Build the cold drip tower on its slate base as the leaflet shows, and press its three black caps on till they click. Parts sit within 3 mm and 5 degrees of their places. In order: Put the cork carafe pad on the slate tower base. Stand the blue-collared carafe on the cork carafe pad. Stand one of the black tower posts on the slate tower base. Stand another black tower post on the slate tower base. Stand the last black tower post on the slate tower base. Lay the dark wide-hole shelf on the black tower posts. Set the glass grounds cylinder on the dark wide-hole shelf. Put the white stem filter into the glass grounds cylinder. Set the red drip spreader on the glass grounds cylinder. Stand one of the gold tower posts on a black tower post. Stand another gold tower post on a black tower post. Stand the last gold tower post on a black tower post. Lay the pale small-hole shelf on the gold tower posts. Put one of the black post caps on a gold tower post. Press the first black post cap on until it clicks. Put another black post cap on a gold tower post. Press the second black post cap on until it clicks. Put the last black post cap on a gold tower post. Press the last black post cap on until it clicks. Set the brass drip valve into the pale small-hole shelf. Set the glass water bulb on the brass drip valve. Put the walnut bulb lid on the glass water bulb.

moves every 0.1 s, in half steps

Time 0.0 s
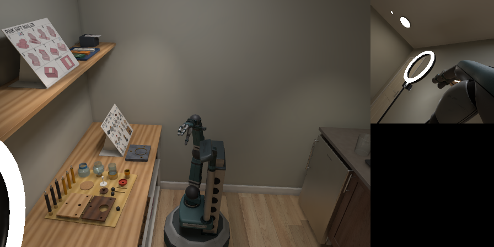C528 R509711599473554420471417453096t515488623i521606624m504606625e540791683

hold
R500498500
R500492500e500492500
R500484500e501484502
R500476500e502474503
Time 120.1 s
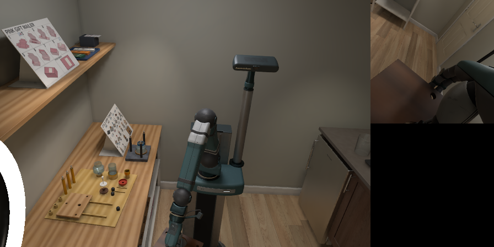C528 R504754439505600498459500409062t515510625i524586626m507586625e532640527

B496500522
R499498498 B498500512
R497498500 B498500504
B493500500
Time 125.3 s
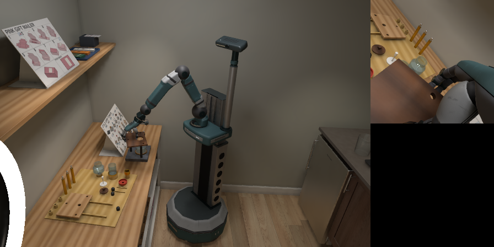C528 R416753664502600495404500474062t515510625i524586626m506586626e503640698

B502500429
B502500434
B502500441
B502500447
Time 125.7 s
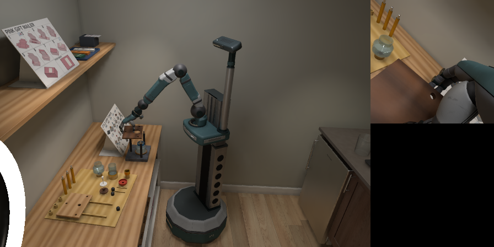C528 R407753690501600495400500492062t515510625i524586626m506586626e499640707

R500500500 B501500454
B501500461
R502498499 B501500470
B501500478
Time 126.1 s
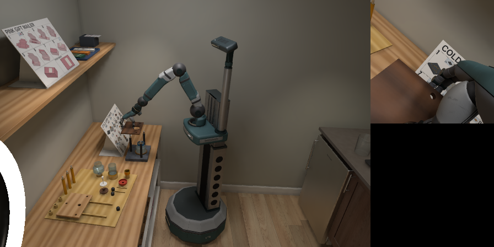C528 R404753705500600495400500503062t515510625i524586626m506586626e497640713

B500500487
R502500499
R500500500500500500500
hold
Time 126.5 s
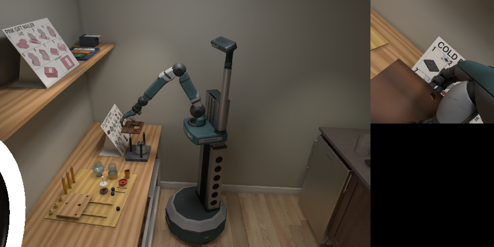C528 R404754707500600495400500505062t515510625i524586626m506586626e497640714

hold
R500498500
hold
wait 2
R512510493500498500500
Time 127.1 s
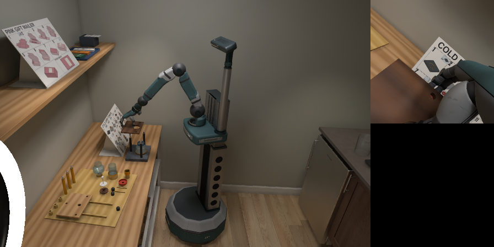C528 R404753707500600495400500504062t515510625i524586626m506586626e497640714

R526522488500496500500
R534536482500494500500
R534544482500494500500
R523542488
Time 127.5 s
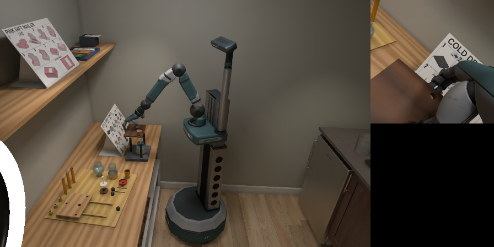C528 R410761704500600495400500501062t515510625i524586626m506586626e496641713

R509532496
R502518499
hold
hold
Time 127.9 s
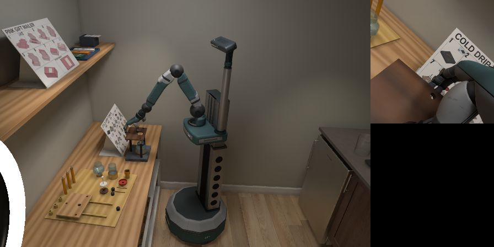C528 R411765703500600495400500501062t515510625i524586626m506586626e493642713

hold
R500500500
R500506500
R500510500
R500510500
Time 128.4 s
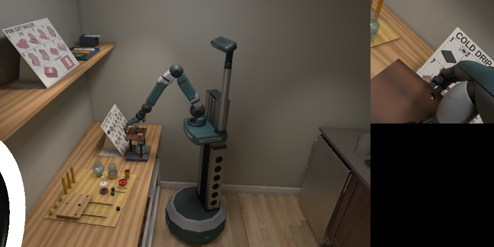C528 R411766703500600495400500501062t515510625i524586626m506586626e492643713

R500510500
R501510502
R501510502
R500508500
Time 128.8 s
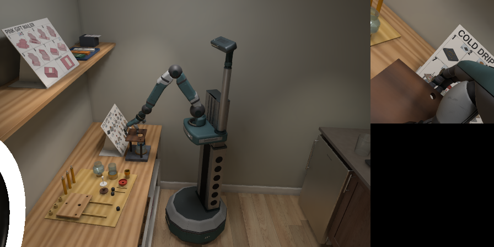C528 R411768703500600495400500501062t515510625i524586626m506586626e490644713

R500510500
R500514500
R500498500
hold
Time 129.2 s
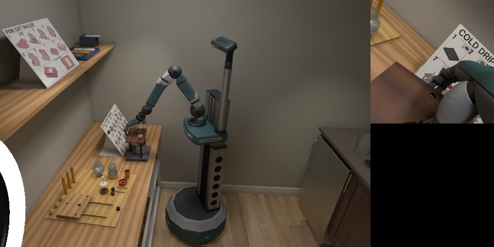C528 R411769703500600495400500501062t515509624i524586626m506586626e490644712

hold
hold
hold
hold
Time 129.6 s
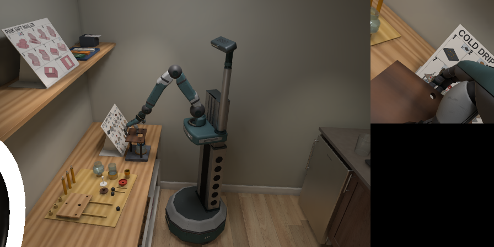C528 R411769703500600495400500501062t515509624i524586626m506586626e490644712

hold
R503494500t501529495i498485499m501485498
R501488502
R500486500
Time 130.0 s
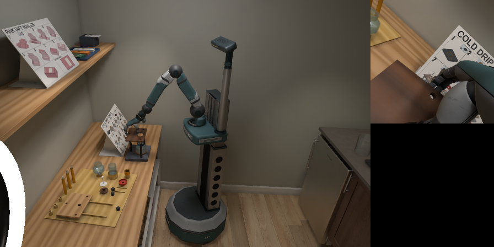C528 R411767703500600495400500501062t514509624i524586626m507586626e491643713

R500486500
hold
hold
hold
R500500500499502498500
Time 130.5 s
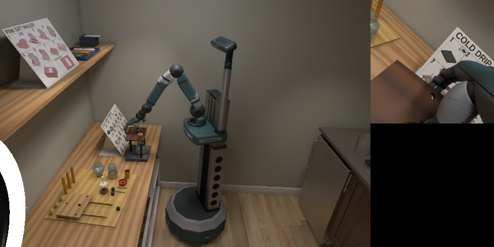C528 R411766703500600495400500501062t514509624i524586626m507586626e492643713

R500502500
R500506500497504500500
R500508500
R500510500
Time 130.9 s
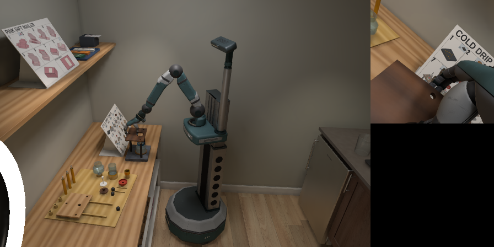C528 R411767703500600493400500503062t514510624i524586626m507586626e491643713

R500510500
R500508500
R500508500
R500510500
